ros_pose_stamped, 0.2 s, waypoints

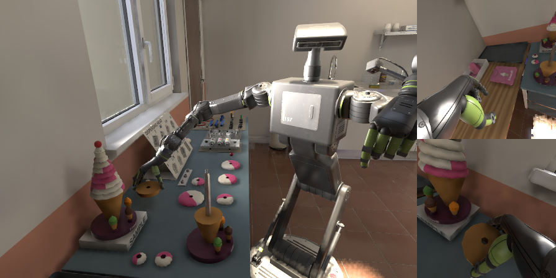R 610 -406 86, 27 24 -93, 74 -67 4, 96, tips 15 -13 123, 21 106 124, 4 103 125, -12 99 121, -28 99 105. L 472 352 413, -1 -17 -98, -100 7 0, 27, tips 15 -18 124, 15 -76 125, 6 -43 74, -10 -41 66, -22 -39 60. Base. Camera 1046 465 648, -64 -69 -35, -72 69 -4
right_pose: {position: {x: 0.6100, y: -0.4057, z: 0.0859}, orientation: {x: -0.898, y: -0.400, z: -0.175, w: 0.057}}
right_gripper: {position: 0.0960}
right_thumb: {thumb_x: 0.0149, thumb_y: -0.0131, thumb_z: 0.1227}
right_index: {index_x: 0.0214, index_y: 0.1062, index_z: 0.1240}
right_middle: {middle_x: 0.0038, middle_y: 0.1026, middle_z: 0.1253}
right_ring: {ring_x: -0.0121, ring_y: 0.0986, ring_z: 0.1214}
right_little: {little_x: -0.0279, little_y: 0.0990, little_z: 0.1051}
left_pose: {position: {x: 0.4716, y: 0.3521, z: 0.4130}, orientation: {x: 0.678, y: -0.730, z: 0.060, w: 0.064}}
left_gripper: {position: 0.0266}
left_thumb: {thumb_x: 0.0149, thumb_y: -0.0177, thumb_z: 0.1238}
left_index: {index_x: 0.0154, index_y: -0.0756, index_z: 0.1251}
left_middle: {middle_x: 0.0062, middle_y: -0.0431, middle_z: 0.0741}
left_ring: {ring_x: -0.0099, ring_y: -0.0405, ring_z: 0.0655}
left_little: {little_x: -0.0216, little_y: -0.0390, little_z: 0.0599}
base: {forward: 0.0000, left: 0.0000, turn_left: 0.000}

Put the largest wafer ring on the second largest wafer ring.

right_pose: {position: {x: 0.6110, y: -0.3680, z: 0.1247}, orientation: {x: -0.878, y: -0.443, z: -0.171, w: 0.066}}
right_gripper: {position: 0.0880}
right_thumb: {thumb_x: 0.0147, thumb_y: 0.0038, thumb_z: 0.1268}
right_index: {index_x: 0.0206, index_y: 0.0961, index_z: 0.1271}
right_middle: {middle_x: 0.0041, middle_y: 0.0977, middle_z: 0.1260}
right_ring: {ring_x: -0.0122, ring_y: 0.0989, ring_z: 0.1213}
right_little: {little_x: -0.0279, little_y: 0.0995, little_z: 0.1053}
left_pose: {position: {x: 0.4720, y: 0.3521, z: 0.4128}, orientation: {x: 0.678, y: -0.730, z: 0.061, w: 0.063}}
left_gripper: {position: 0.0268}
left_thumb: {thumb_x: 0.0151, thumb_y: -0.0182, thumb_z: 0.1238}
left_index: {index_x: 0.0154, index_y: -0.0749, index_z: 0.1249}
left_middle: {middle_x: 0.0062, middle_y: -0.0432, middle_z: 0.0742}
left_ring: {ring_x: -0.0099, ring_y: -0.0406, ring_z: 0.0654}
left_little: {little_x: -0.0214, little_y: -0.0390, little_z: 0.0600}
